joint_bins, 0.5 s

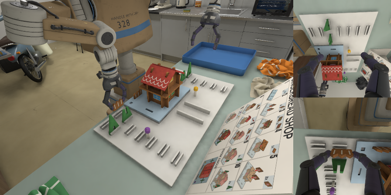R joints 101 56 -118 134 -71 -9 75, 266 -327 81, 0 1 -100, -1 100 1, 53, tips 0 -36 145, 0 34 146. L joints 117 24 -115 86 -57 33 -20, 452 139 231, 0 -34 -94, 100 0 -1, 100, tips 0 59 146, 0 -58 146. Torso joints 519. Base. Camera 736 -660 528, -52 60 -61, 78 62 -7

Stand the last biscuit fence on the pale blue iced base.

130 60 145 140 128 138 209 78 128 128 128 128 128 128 128 128 128 128 128 128 128 202 128 128 128 128 128 128 128 128 128 128
